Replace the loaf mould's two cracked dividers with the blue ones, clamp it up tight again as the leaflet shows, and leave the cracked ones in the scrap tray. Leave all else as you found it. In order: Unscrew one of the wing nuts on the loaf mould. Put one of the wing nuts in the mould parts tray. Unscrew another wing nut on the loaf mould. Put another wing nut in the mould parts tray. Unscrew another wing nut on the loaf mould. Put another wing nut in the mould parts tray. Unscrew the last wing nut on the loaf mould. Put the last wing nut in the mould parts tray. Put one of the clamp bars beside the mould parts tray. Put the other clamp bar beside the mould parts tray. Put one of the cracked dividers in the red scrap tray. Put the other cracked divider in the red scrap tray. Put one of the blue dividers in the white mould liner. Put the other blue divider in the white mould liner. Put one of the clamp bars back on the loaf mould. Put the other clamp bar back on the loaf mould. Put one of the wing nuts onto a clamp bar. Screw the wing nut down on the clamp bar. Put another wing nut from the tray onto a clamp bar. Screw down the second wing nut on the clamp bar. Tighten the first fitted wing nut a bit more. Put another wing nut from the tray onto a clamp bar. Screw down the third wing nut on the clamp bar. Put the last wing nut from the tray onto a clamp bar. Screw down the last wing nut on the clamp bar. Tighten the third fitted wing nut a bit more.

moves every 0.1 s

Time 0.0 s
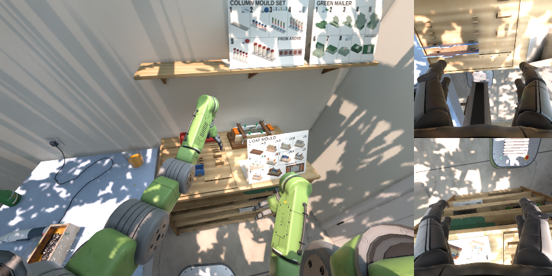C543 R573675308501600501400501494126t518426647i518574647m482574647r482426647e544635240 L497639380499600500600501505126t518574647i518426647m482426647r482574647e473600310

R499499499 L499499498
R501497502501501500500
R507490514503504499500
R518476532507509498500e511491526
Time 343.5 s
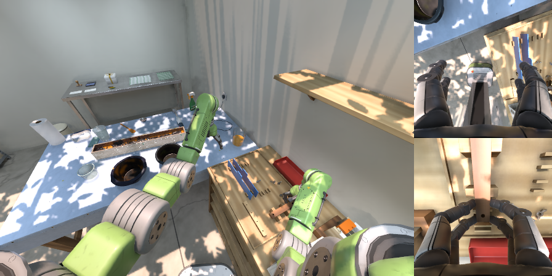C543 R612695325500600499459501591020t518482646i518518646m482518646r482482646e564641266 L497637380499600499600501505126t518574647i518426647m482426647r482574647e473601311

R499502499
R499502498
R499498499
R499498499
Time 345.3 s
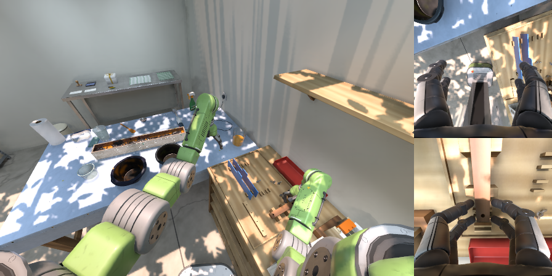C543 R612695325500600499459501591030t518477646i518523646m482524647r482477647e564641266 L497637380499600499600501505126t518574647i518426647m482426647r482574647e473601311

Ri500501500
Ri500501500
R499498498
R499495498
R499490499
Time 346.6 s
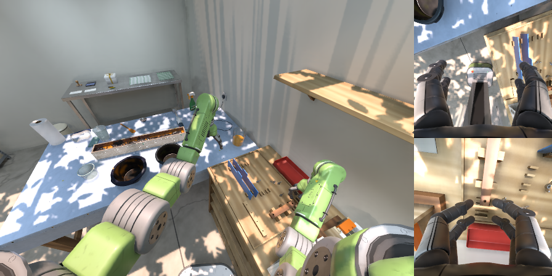C543 R614677324501600500442500582032t518476646i518524646m482524647r482475647e565636267 L497637380499600499600501505126t518574647i518426647m482426647r482574647e473601311

R511485489499482500500
R513487487499482500500
R514489486500481500500
R514491485500481500500
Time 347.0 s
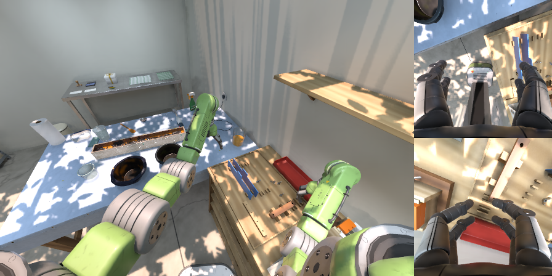C543 R620673319501600500422500563032t518476646i518524646m482524647r482475647e567632266 L497637380499600499600501505126t518574647i518426647m482426647r482574647e473601311

R514492485500482500500
R513492485500482499500
R512493485500482499500
R512493485500481500500
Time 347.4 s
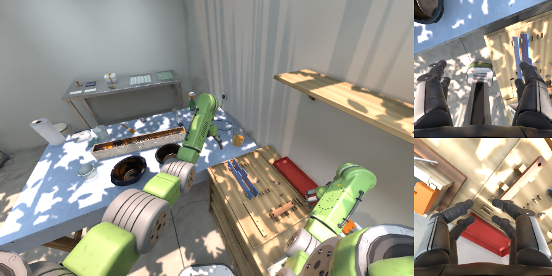C543 R626670313501600500409501541032t518476646i518524646m482524647r482475647e569629264 L497637380499600499600501505126t518574647i518426647m482426647r482574647e473601311

R513493485500482500500
R514494484500482500500
R514495483500482500500
R515494482500482499500
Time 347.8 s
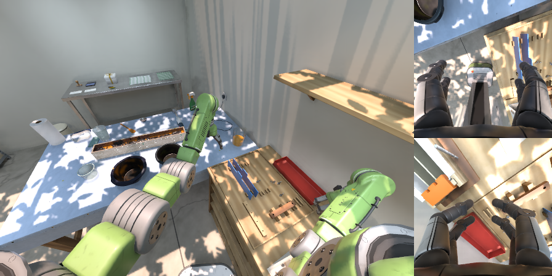C543 R632668307500600501401500515032t518476646i518524646m482524647r482475647e572626263 L496637380499600499600501505126t518574647i518426647m482426647r482574647e473601311

R515494481500481499500
R515494480500481500500
R515495480500482500500
R515496480499482499500
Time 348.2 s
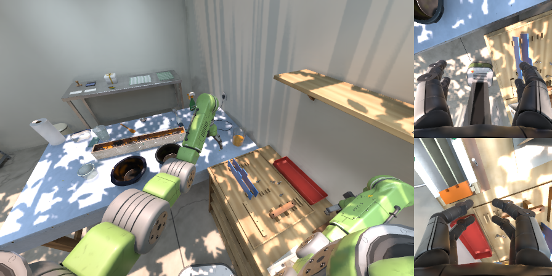C543 R639666299500600501401500488032t518476646i518524646m482524647r482475647e574623261 L496637380499600499600501505126t518574647i518426647m482426647r482574647e473601311

R514496480499482499500
R513496480500482500500
R513496480500482500500
R513497479500482499500
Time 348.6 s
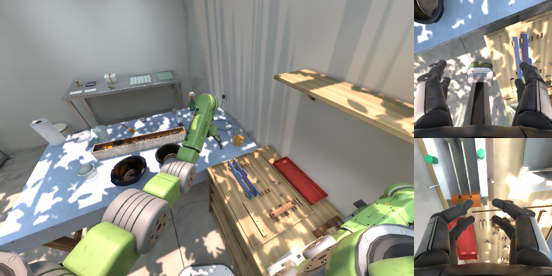C543 R645665291500600501408500462032t518476646i518524646m482524647r482475647e577620259 L496637380499600499600501505126t518574647i518426647m482426647r482574647e473601311

R513497479500481499500
R512497478500481500500
R510497478500482500500
R509498478500482500500
